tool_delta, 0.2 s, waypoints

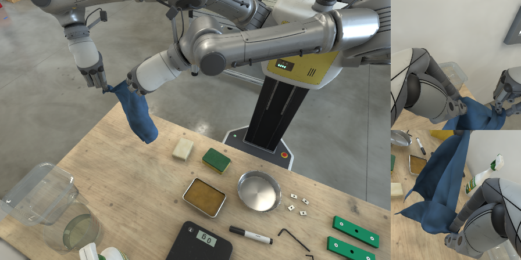R -289 477 533, 0 100 0, 40 0 -92, 0, tips 17 40 134, 17 63 136, 7 47 75, -11 45 68. L -164 391 451, -56 70 44, 62 0 79, 0, tips 17 -43 135, 18 -57 136, 7 -48 67, -11 -47 60. Camera 759, 1 80 60, 100 -1 0

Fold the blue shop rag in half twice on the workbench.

R500500500500500500512t498491500i499508499m500500501r500498504 L500500500500500500500t504464482i508536480m500500500r500500500
